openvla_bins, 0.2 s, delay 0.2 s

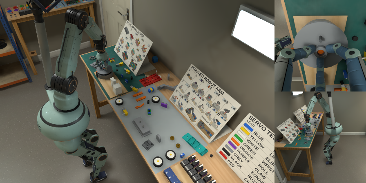R -260 -187 1739, 2 72 69, 100 0 -3, 25, tips 0 -20 146, 19 11 146, -17 10 146. Base. Camera 2008, -1 -71 -70

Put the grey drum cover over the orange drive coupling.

128 130 130 130 129 129 18 128 128 128 128 128 128 128 128 128 128 128 128
